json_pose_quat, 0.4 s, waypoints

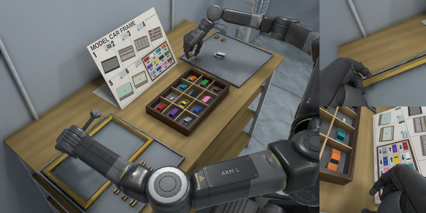R 598 -345 77, 10 -6 -99, 50 87 0, 15, tips 15 26 125, 15 68 125, 6 44 74, -10 41 66, -21 39 59. L 670 352 96, -2 -31 -95, -100 5 0, 55, tips 15 1 124, 15 -94 125, 6 -44 74, -10 -40 66, -22 -39 60. Base. Camera 129 701 868, 38 -60 -71, -85 -52 -1
{"right": {"position": [0.598, -0.345, 0.077], "rotation": [0.055, 0.258, 0.964, -0.014], "gripper": 0.015, "thumb": [0.015, 0.026, 0.125], "index": [0.015, 0.068, 0.125], "middle": [0.006, 0.044, 0.074], "ring": [-0.010, 0.041, 0.066], "little": [-0.021, 0.039, 0.059]}, "left": {"position": [0.670, 0.352, 0.096], "rotation": [0.115, 0.679, -0.717, 0.108], "gripper": 0.055, "thumb": [0.015, 0.001, 0.124], "index": [0.015, -0.094, 0.125], "middle": [0.006, -0.044, 0.074], "ring": [-0.010, -0.040, 0.066], "little": [-0.022, -0.039, 0.060]}, "base": [0.000, 0.000, 0.000]}

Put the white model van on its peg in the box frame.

{"right": {"position": [0.531, -0.469, 0.068], "rotation": [0.083, 0.014, 0.996, -0.001], "gripper": 0.014, "index": [0.016, 0.068, 0.126], "little": [-0.021, 0.039, 0.058]}, "left": {"thumb": [0.015, 0.001, 0.125], "index": [0.015, -0.095, 0.126], "middle": [0.006, -0.043, 0.073], "little": [-0.021, -0.039, 0.060]}}
